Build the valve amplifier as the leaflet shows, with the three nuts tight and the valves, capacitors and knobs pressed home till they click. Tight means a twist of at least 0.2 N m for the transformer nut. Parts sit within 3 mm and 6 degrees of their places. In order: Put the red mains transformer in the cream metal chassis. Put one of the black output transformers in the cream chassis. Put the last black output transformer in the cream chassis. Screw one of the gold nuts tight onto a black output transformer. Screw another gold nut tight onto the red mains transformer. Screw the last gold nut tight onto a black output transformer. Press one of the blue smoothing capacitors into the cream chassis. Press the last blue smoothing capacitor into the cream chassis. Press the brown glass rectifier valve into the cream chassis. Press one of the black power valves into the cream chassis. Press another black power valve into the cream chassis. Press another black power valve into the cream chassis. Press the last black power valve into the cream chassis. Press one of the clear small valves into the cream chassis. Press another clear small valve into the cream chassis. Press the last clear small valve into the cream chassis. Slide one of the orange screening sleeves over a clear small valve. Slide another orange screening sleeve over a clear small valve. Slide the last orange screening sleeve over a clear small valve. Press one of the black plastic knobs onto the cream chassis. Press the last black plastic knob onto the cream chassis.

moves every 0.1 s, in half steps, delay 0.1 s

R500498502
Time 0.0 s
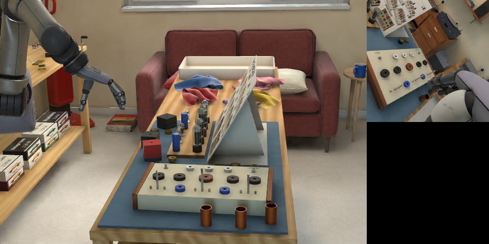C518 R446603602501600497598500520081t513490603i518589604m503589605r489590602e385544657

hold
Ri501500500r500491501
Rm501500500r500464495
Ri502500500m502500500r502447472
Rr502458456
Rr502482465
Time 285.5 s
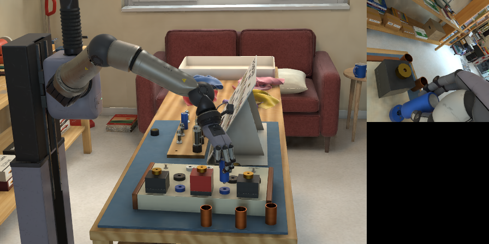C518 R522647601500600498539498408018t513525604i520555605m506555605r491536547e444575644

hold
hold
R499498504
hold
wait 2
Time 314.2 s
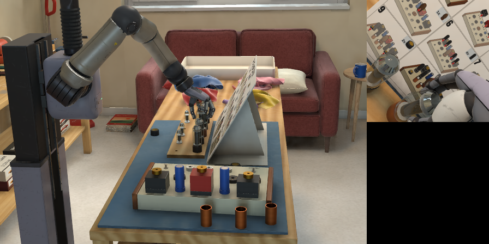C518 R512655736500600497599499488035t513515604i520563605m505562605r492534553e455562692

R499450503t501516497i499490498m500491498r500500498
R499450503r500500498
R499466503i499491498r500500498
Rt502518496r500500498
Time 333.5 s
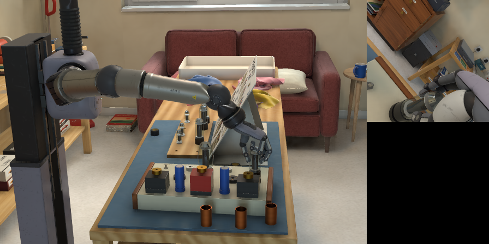C518 R544648616500600495599499488022t511524604i520558605m505558604r492536547e449595637

R500522500t504527489i498485495m500487495
Rt505526490i498485496
Ri498486496
Rm500488496
hold
R500510500
R500504500e499506498
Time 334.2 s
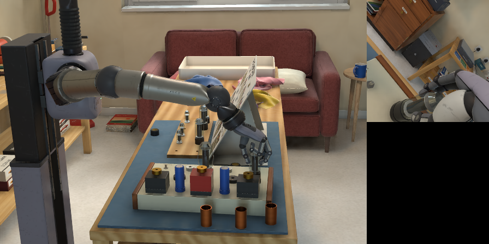C518 R544649616501600495599499488022t511523604i520558605m506558604r492536547e449596637

R500502500e499508496
hold
Rt504525490
R499504503
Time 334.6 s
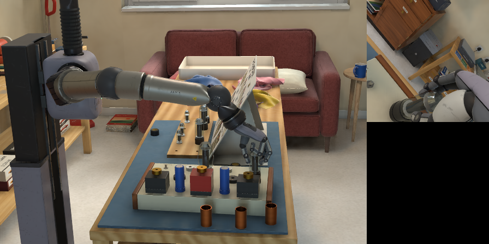C518 R544649616500600496599500488022t512523604i521558605m506558604r492536547e449596637

hold
Rt503519494i498490497m499491497
Rt501507498i499497499m500497499
Rt500499500i500501500m500501500
Rt500498500i500502500m500502500
Rt500497500i500503500m500503500
Rt500496500i500504500m500504500
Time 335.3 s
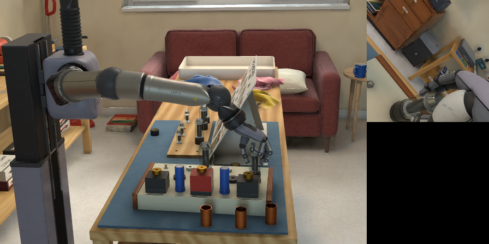C518 R544649616499600496599500488026t512521604i520560605m506559605r492536547e449597636

Rt501489500i500509500m500510500r500499504
Rt501491500i500507500m500507500r500497505
Rr500498506
R499498503r500499504
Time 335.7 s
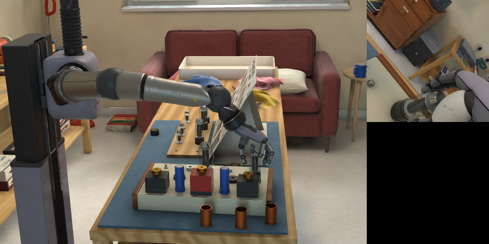C518 R544649616499600496599500488043t512512604i520567605m506568605r492535550e449597636

Rr500500503
Rr500500502
R499492503
R499466503
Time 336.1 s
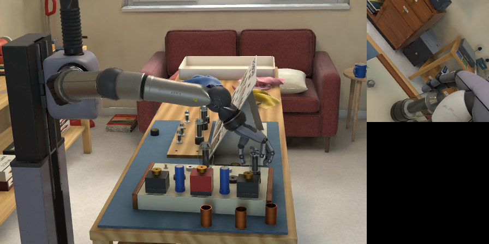C518 R544649616499600496599500488046t512510604i520568605m506568605r492534555e449597636

R499436503
R493402511
R485386524
R474406560
